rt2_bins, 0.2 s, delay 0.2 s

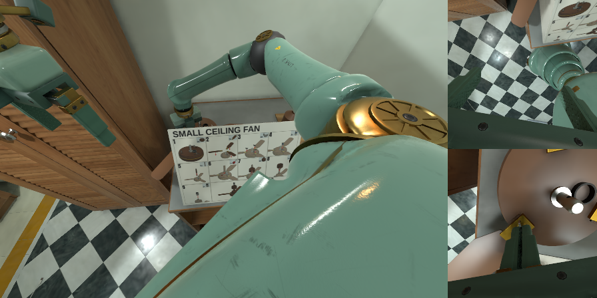R 520 -266 891, 0 1 -100, -26 -97 -1, 2. L 404 -3 1208, 0 0 -100, -89 -46 0, 110. Base. Head -46 54. Camera 107 -52 1393, 40 -42 -81, -72 -70 0

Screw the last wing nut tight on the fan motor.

0 128 128 128 128 128 128 162 128 128 128 128 128 128 0 128 128 128 128 128
